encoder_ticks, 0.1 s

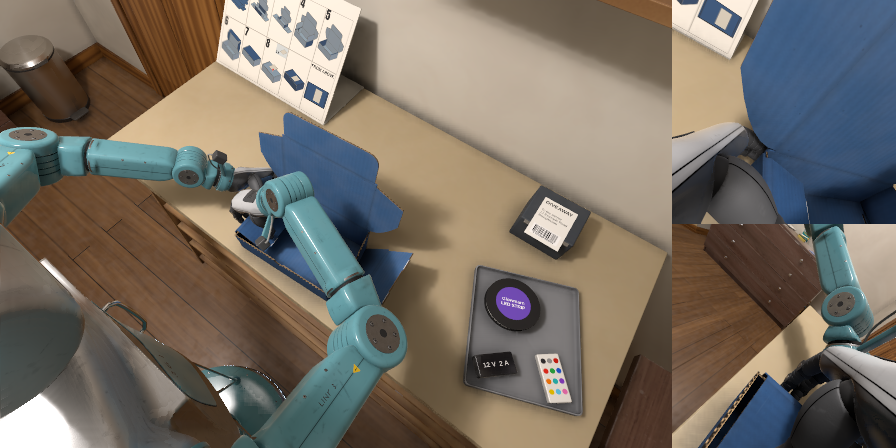R joints 70 6 -74 82 76 -64 -26, 438 110 62, 0 0 -100, -6 100 0, 63, tips 15 7 124, 21 85 126, 4 85 126. L joints 57 50 -77 98 75 -15 84, 529 98 56, -2 -95 -32, -91 -12 40, 81, tips 13 1 124, 21 -96 126, 4 -96 125. Torso joints 291. Base. Camera 207 -287 833, 39 29 -87, 61 -79 1
2845,2117,1207,2980,2915,1321,1751,63,15,7,124,21,85,126,4,85,126,2696,2620,1172,3158,2897,1877,3005,81,13,1,124,21,-96,126,4,-96,125,291,0,0,2048

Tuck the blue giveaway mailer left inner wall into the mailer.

2834,2109,1201,2963,2907,1333,1741,63,15,8,124,21,85,126,4,85,126,2697,2619,1172,3157,2898,1878,3004,83,14,2,124,21,-95,126,4,-96,125,291,0,0,2048
